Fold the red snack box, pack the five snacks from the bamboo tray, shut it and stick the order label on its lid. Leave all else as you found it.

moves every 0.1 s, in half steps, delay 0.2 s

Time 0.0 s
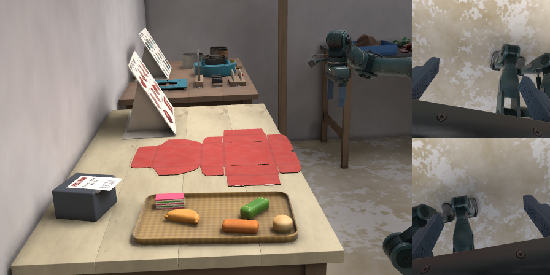C517 R611607688501600501492499600110e654583740 L645589521500600500492500600110e713539491

hold
R477508506e496494499 L482496517e480474511
R442518517e488486495 L452492544e448436530
R416528526e479482489 L428490563e421420544
R400536528e466490482 L415488564e410428551
R394540528e458504474 L420488548e415458539
R390542531 L446486506e453492510
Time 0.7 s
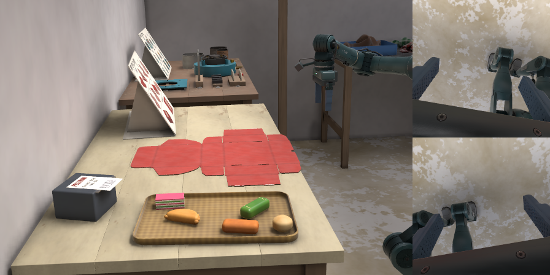C517 R601610691502600501492500600110e651581739 L636588528501600500492500600110e703528496

R400534530 L479488466
R441518518 L497492466
R477506506
L500498500
hold
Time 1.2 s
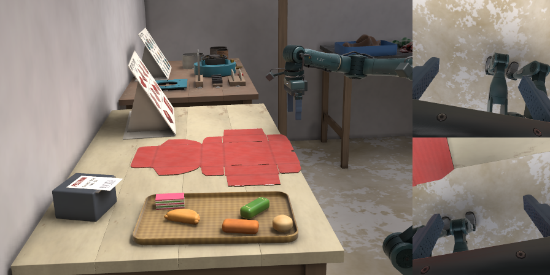C517 R576619698502600501492500600110e640582731 L625585529500600501493499600110e693525499

R502498499 L499498498
R500488500e502488501 L499488498e500488500
R500472500e500472500 L500472500e500470500
R500456500e500458500 L500456500e500456500
R502450499e500452500 L500450500e501452502
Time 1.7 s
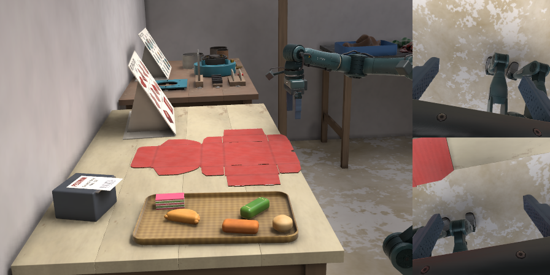C517 R576617698501600501492499600110e640581731 L625583529500600500492500600110e693524499

R500444500e498450501 L500446500e501452502
R500450500e498454499 L500450500e501454502
R500460500e500458500 L500460500e500458500
R500478500e502468501 L500476500e499466498
hold
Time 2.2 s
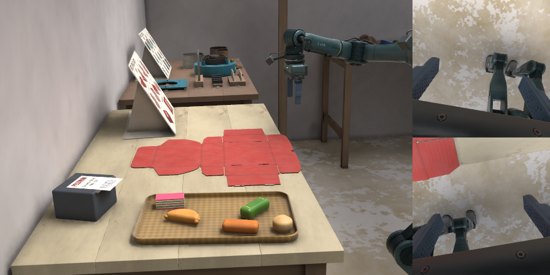C517 R576605698501600501492499600110e640569731 L625571529500600500492500600110e693512500

hold
hold
hold
hold
B503498499
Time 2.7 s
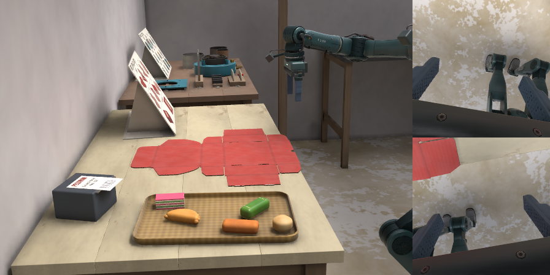C517 R576602698501600501492499600110e640565731 L625568529500600501492500600110e693508499

B511494497
B523487494
B536481491
B545475489
B552471487
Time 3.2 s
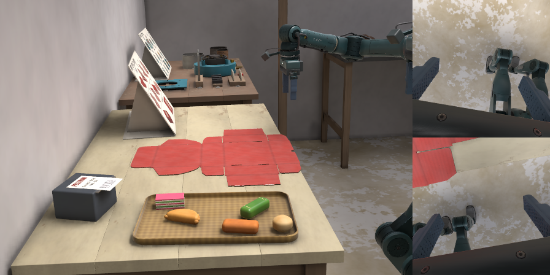C517 R571602702501600501493499600110e637565734 L617568533500600501494499600110e688508502

B555469486
L499500502 B555470486
B552471487
B547474488
B539478490
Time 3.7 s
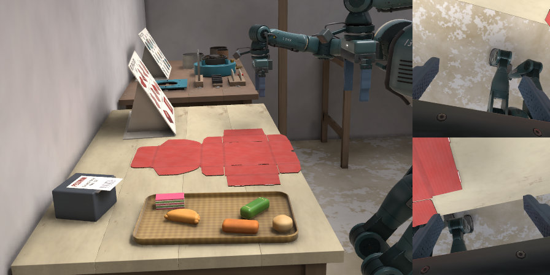C517 R546602722501600501498499600110e615565750 L585568551500600500498500600110e655508516

B528484493
B515491497
hold
hold
hold
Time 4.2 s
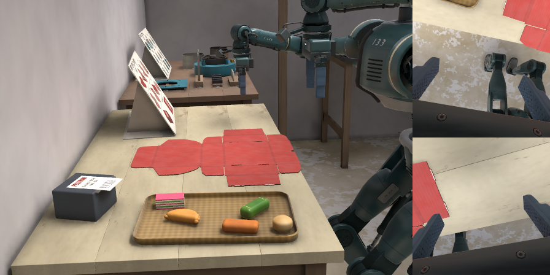C517 R533602735502600500501500600110e600565762 L567568562501600500501500600110e633508527

hold
hold
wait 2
L499500498
L502500493500496500500
L504502484502492501500
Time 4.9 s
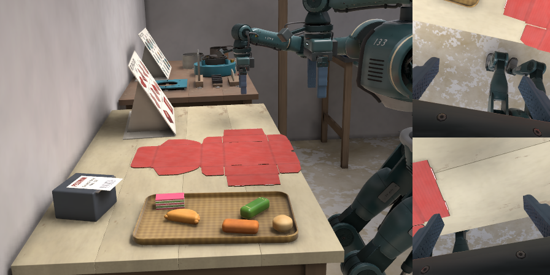C517 R533602734501600501501499600110e600565762 L567568562500600500501500600110e633508526

L506502476505490503500
L506504467505488503500
L509508463507484502500e527524478
L510512460509482504500
L514516459511480503500
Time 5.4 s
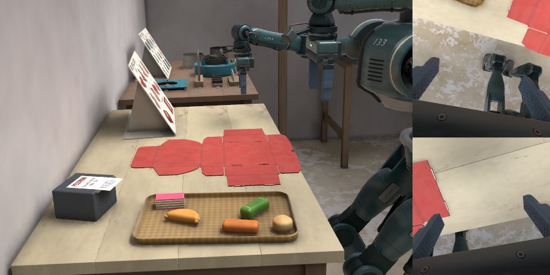C517 R533602734501600501501499600110e600565762 L568568557499600503494497600110e636511523

L515524461513480501500
L513532463513480501500
L513538470515480500500e525564469
L509544481516482500500e517570471
L506550492518486497500e507580471
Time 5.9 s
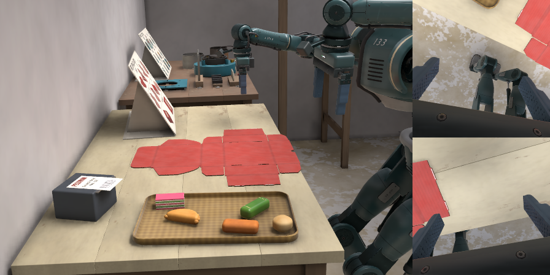C517 R533602734501600501501499600110e600565762 L572574547495599513477486596110e645523515

L499554504517490495500e495584474
L494556518517494495500e482584480
L490556532517498493500e471582485
L483552546515502494500e458578488
L478546558511506493500
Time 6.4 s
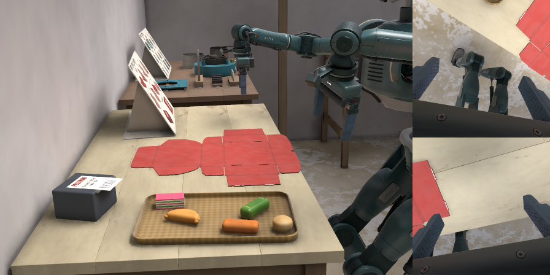C517 R533602734501600501501499600110e600565762 L572585546494596527465472590110e646544508

Re501500502 L476540566505510495500e435562505
L478534572503514495500e428552509
L476526575499516498500e424538516
L477520576494518500500e419526521
L478514572490518501500e420512525
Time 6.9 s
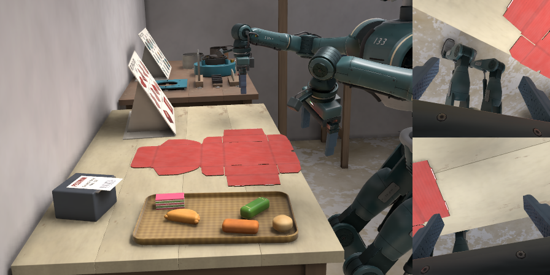C517 R533602734501600501501499600110e600565762 L567598562502593537469465589110e631562508

L481508569488518501500e421496529
L485504560484518502500e429490529
L485502554483518505500e432482532
L488500547481516507500e442474530
L487498538481514507500e448472530
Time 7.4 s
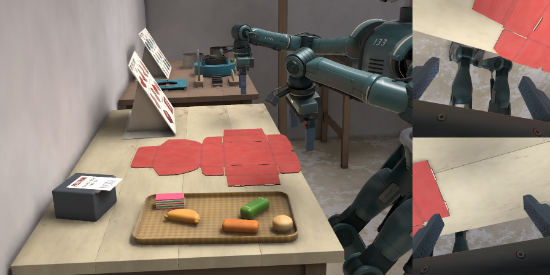C517 R533602734501600501501499600110e600566762 L561602580508596527485475595110e610564514

Re500500500 L489496530481512507500e456470528
L492496523483508507500e465470526
L492496519485506506500e469474525
L493494514487506506500e479478516
L494496508489506505500e483482515
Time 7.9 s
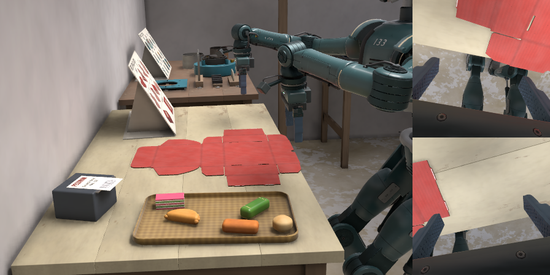C517 R533602734501600501501499600110e600566762 L558602589504600509497491600110e597557522

L497498505493504504500e490492509
hold
hold
hold
hold
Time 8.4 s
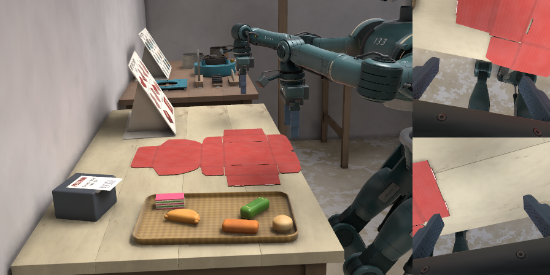C517 R533602734501600501501499600110e600565762 L557601591501600500501500600110e593553526

R521522463500500500460 L499546502500500500460
R544544424500500500460 L499590502500500500460
R555554401500500500460 L499610498500500500460e501536498
R556550398500500500460e497522495 L499600496
R560550399499500498460 L501586498
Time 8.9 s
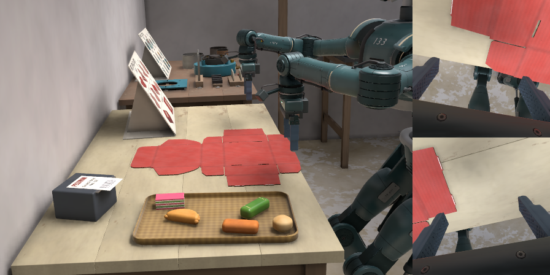C517 R539608724501600501501499600093e601568763 L557613592501600500501500600110e592557526

R561552401498500499460 L504572499500500500460
R557556410498500499460 L502544499500500500460
R546554422498500501460 L500516500501500502460
R531558444500500500460 L500502500501500502460
R516558467500500500460 L500500500500500500460
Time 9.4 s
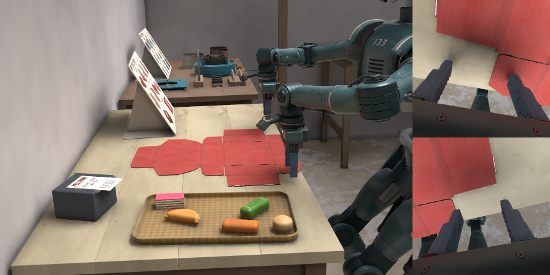C517 R554622699501600501501499600048e599574760 L557631591501600500501500600072e593564526

R509540485500500500466 L500498500500500500460
L500498500500500500460
R500502500 L499498498500500500460
hold
L500500500
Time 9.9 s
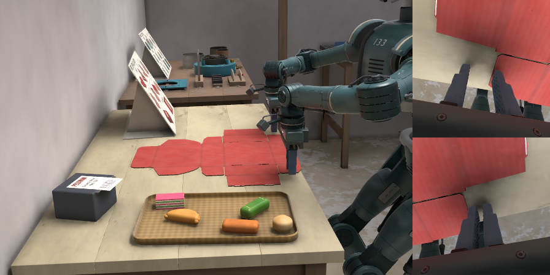C517 R558631693501600501501499600003e597580757 L557631591500600501501499600027e593564526

hold
hold
R500506500 L496508501
R500518500500502500500 L494518502
R500518492 L496518507
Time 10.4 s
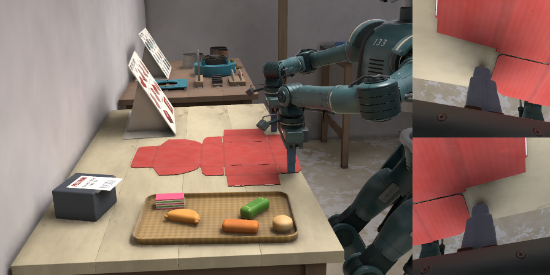C517 R558631693501600501501499600000e597580757 L557631591500600500501500600000e593564526

R499506482 L498510517
R499494480 L501496518
R498482486 L501482510
R499468490 L500468508
R500460485 L500462515
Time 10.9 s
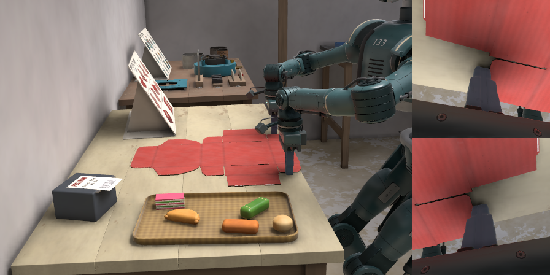C517 R557633691501600502502498600000e596581755 L556633593500600500501500600000e591566528

R500456477 L500458523
R500454469 L500454533
R501468496487500499500 L500470508510502499500
R500492539477498500500 L499496465523502500500
R499522550465500501500 L500526452535500499500
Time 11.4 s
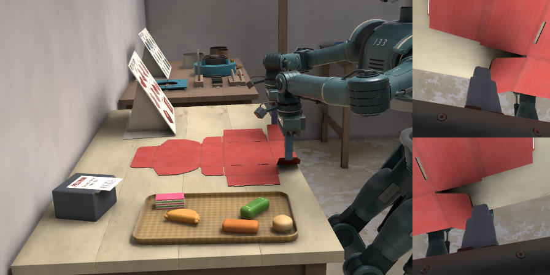C517 R558622687501600501502499600000e592578753 L556622597500600500501500600000e588562529

R498546523457500503500 L500548475543500499500
R498550499455500502500 L498550501545500498500
R500536484457500501500 L500536515543500499500
R501514473469500502500 L500512525531500500500
R499496465 L502496532
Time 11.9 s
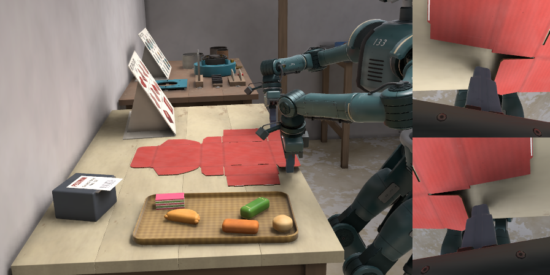C517 R557630693501595467502533595000e609580764 L556631592501594533502467594000e604567518

R497470457 L501470543
R500444444498500501500 L503444559
R499448426 L502446580e452486529
R497466426 L502462578
R498488420 L504486580
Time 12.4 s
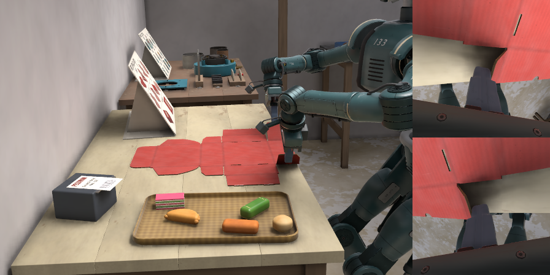C517 R557624682501591458501542591000e607581763 L556624602501591542502458591000e603568519

R498508414 L504510584
R497532426 L500532570
R497548443 L500544554
R499548465 L502542531
R500538484 L502534514
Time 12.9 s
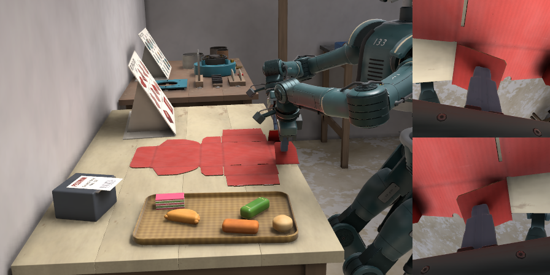C517 R557625662501591458502542591000e594586751 L557625622501591542502458591000e589569530

R498522494 L503522503
L502512499
R503492510 L502488491
R502464524 L501460481
R503444551 L498440455
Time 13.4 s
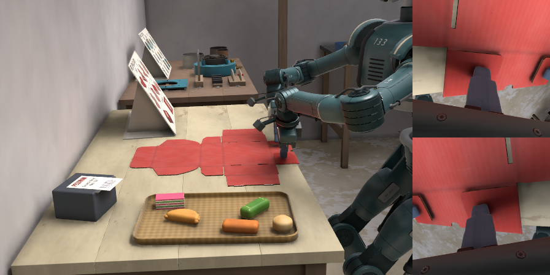C517 R557631659500591458502542591000e593589748 L557631625501590543502457590000e587573533

R503442576 L498442428e544462449
R504460594504500499500 L498462407496500499500
R503478605510500499500 L494482398492500500500
R475492585516500500500e518468522 L468496417484500500500
R437498550522500498500 L433502451477500500500
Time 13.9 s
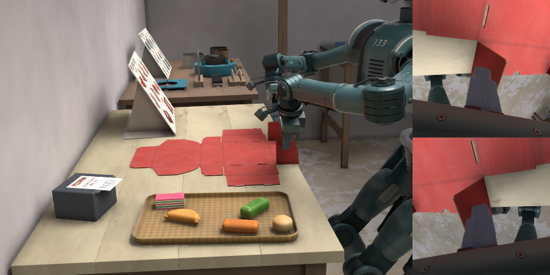C517 R557619676501592460502540592000e600582758 L557619608501591541502459591000e595566524

R407504524526500497500 L409506478473500501500
R400506522527500499500 L402506482473500501500
R403502524527500501500 L404502482473500501500
R403500526527500501500 L405502484473500501500
R402502522527500499500 L403506486474500503500
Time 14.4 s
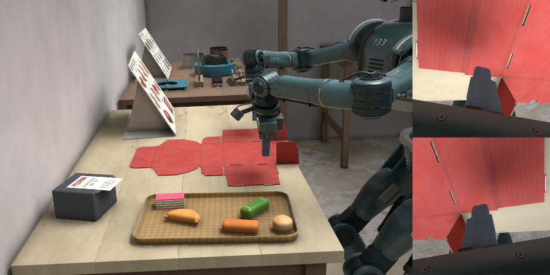C517 R539619688501598479502521598000e593578754 L538619597501598522502478598000e590563528

R405506517525500500500 L403506484476500502500
R412518513519500501500 L405518486482500503500
R416530510513500501500 L407532492488500503500
R427546507 L427546497
R447554504 L452554500
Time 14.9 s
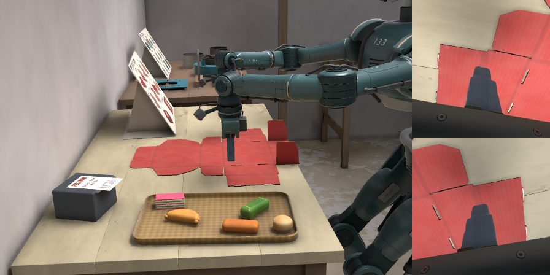C517 R515622693502600499502501600000e578573736 L513622592501600503502497600000e575562547

R471544501 L477542500
L492520500498500501500
hold
R500500500501500502500
hold
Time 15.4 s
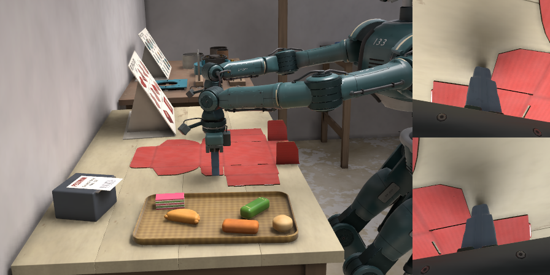C517 R505631694502600500502500600000e573574725 L504631592501600501502499600000e570566559

R496510499 L498508501501498502500
R491520498500498500500 L499518502
R492520492 L498520509
R498510484 L498508515
R500494484 L498494517
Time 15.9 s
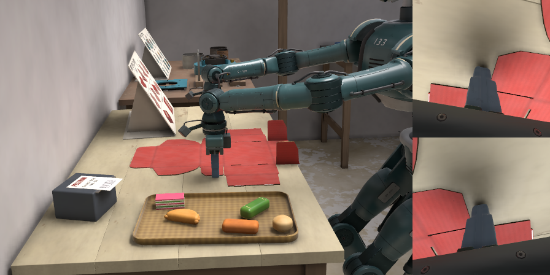C517 R504633694502600501501499600000e573575724 L504634592500600501501499600000e570567559

R499482490 L498484509
R497466490 L498470509
R498458484 L500460515
R498454476 L502454524502500499500
R502452467 L502454532
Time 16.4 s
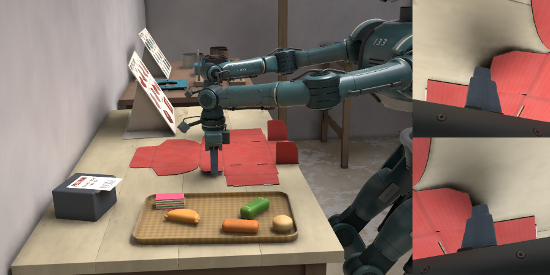C517 R504630691502600501501499600000e572574722 L503631594500600500501500600000e570566561

R500466494490500501500 L502470508510500499500
R500494539478500502500 L502494468522500498500
R498526554467500500500 L498526455533500500500
R498548525457500501500 L498548478541500499500
R498550492455500502500 L499552502545500498500
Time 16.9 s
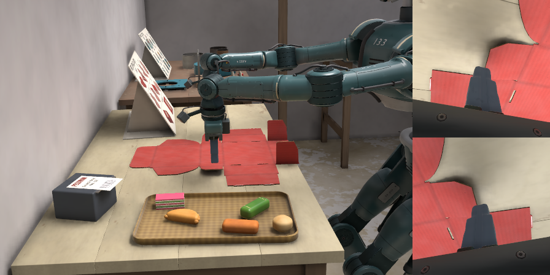C517 R503623693501600491501509600000e572571725 L504623593501600510501490600000e570563558

R499536480457500501500 L498538515545500498500
R499514473469500502500 L498514523531500500500
R502494467486500502500 L497492530513500501500
R503468458 L499466542
R504446443 L500442556
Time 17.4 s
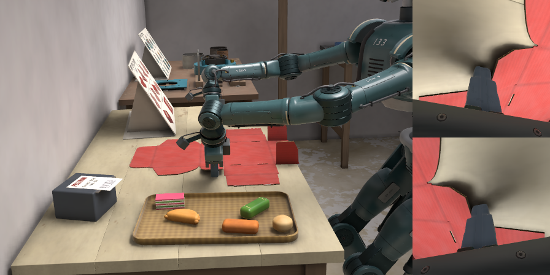C517 R503631691501592460501540592000e577580730 L503632595501591541500459591000e574573552

R504448422 L502446578
R501462427 L500462579
R500488421 L503486582
R499514418 L504508580
R498536430 L505532567
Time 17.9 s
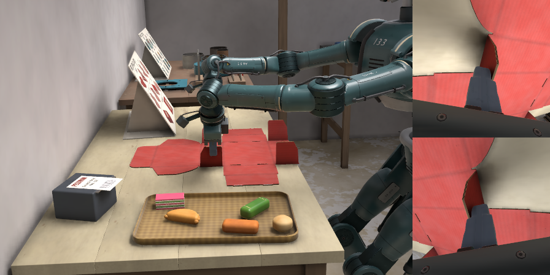C517 R504620675501591458501542591000e574576727 L503621611501591542501458591000e571569557

R497544449 L504548553
R496542468 L500546533
R497534482 L500536516
R500522492 L500522506
R499510498
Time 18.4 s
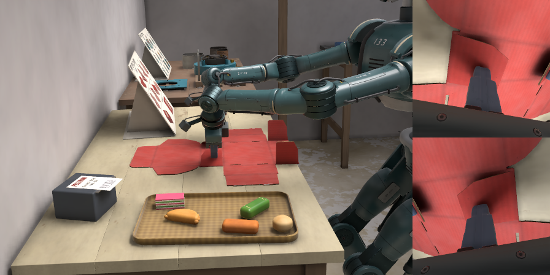C517 R504628661501591458501542591000e572579716 L504628625501591542501458591000e569573566

R498488507 L500486492e499486490
R499460519 L499458482
R500440546 L498440453
R502438570 L498440428
R500458593504500499500 L498460405498500501500
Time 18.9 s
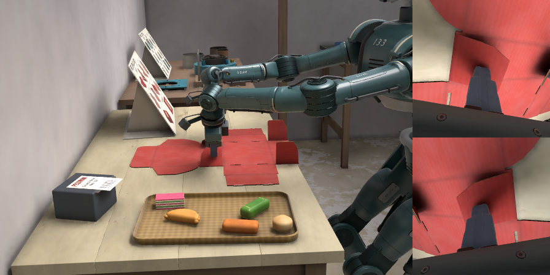C517 R503625663501591458501542591000e572579717 L504625623501591542501458591000e569571565

R499480606510500499500 L502482396492500500500
R522498606522500498500 L522498397477500500500
R552506596537500499500 L549506404463500500500
R574510592545500498500 L567510408454500500500
R577512589545500498500e545502569 L569510409455500502500
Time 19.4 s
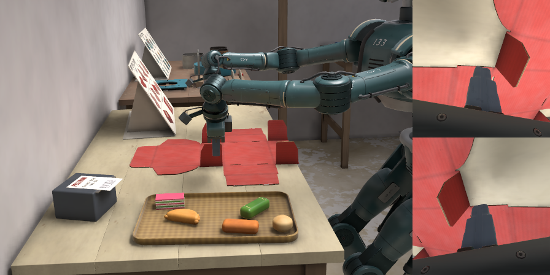C517 R506619688501595469501531595000e575574730 L507619598500595532501468595000e574566551

R579520587537500499500e548506566 L572520411463500500500
R578530577524500498500 L569532418477500500500
R565542559512500499500 L559546433487500499500
R548554541 L542554454
R529542523 L524544475
